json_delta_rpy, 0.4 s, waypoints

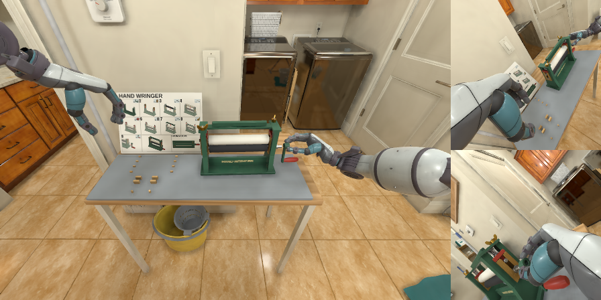R 819 -327 129, 6 99 -10, 99 -4 16, 16, tips 22 39 153, 33 74 154, 9 75 155. L 697 300 336, 0 0 -100, -84 54 0, 50, tips 21 -23 153, 34 -93 155, 9 -93 155. Base. Head -4 38. Camera 220 -7 592, 79 -6 -62, -8 -100 0

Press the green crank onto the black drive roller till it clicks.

{"right": {"position": {"x": -0.8, "y": 8.3, "z": -1.4}, "rotation": {"roll": 2.3, "pitch": -3.6, "yaw": -1.9}, "grip": 0.01, "thumb": {"thumb_x": 1.7, "thumb_y": 19.1, "thumb_z": -6.2}, "index": {"index_x": -1.7, "index_y": -8.9, "index_z": -3.4}, "middle": {"middle_x": -0.5, "middle_y": -10.4, "middle_z": -4.3}}, "left": {"position": {"x": 0.4, "y": -1.1, "z": 0.8}, "rotation": {"roll": -0.1, "pitch": -0.1, "yaw": -0.2}, "thumb": {"thumb_x": 0.1, "thumb_y": -0.1, "thumb_z": 0.0}, "index": {"index_x": 0.0, "index_y": -0.2, "index_z": 0.0}, "middle": {"middle_x": 0.0, "middle_y": -0.3, "middle_z": 0.1}}, "base": {"forward": 0.0, "left": 0.1, "turn_left": 0.0}}
